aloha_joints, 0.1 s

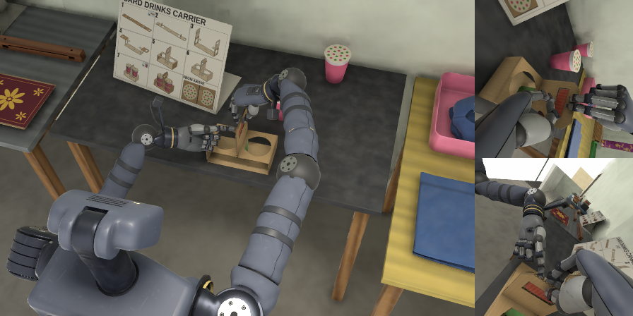R joints 101 8 -121 34 -12 71 98, 668 -23 972, 0 18 -98, -3 98 18, 0, tips 16 40 123, 25 53 125, 8 53 125, -10 41 57, -22 41 52. L joints 30 12 -15 95 67 -62 93, 604 8 963, 5 -98 17, -71 9 70, 0, tips 32 -78 95, 28 -110 121, 5 -40 64, -10 -38 59, -22 -38 54. Torso joints 620. Base. Camera -233 -377 2104, 55 23 -81, 33 -94 -4
[0.520, 0.209, -0.267, 1.667, 1.177, -1.084, 1.622, 0.00, 0.032, -0.078, 0.095, 0.028, -0.110, 0.121, 0.005, -0.040, 0.064, -0.010, -0.038, 0.059, -0.022, -0.038, 0.054, 1.758, 0.144, -2.118, 0.600, -0.208, 1.240, 1.707, 0.00, 0.016, 0.040, 0.123, 0.025, 0.053, 0.125, 0.008, 0.053, 0.125, -0.010, 0.041, 0.057, -0.022, 0.041, 0.052, 0.620, 0.000, 0.000, 0.000]

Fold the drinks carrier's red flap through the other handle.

[0.536, 0.211, -0.299, 1.655, 1.176, -1.057, 1.638, 0.00, 0.032, -0.078, 0.094, 0.028, -0.110, 0.121, 0.005, -0.040, 0.064, -0.010, -0.037, 0.059, -0.022, -0.038, 0.055, 1.737, 0.129, -2.121, 0.569, -0.211, 1.251, 1.699, 0.00, 0.019, 0.068, 0.110, 0.021, 0.039, 0.119, 0.005, 0.038, 0.117, -0.010, 0.042, 0.057, -0.021, 0.041, 0.052, 0.619, 0.000, 0.000, 0.000]
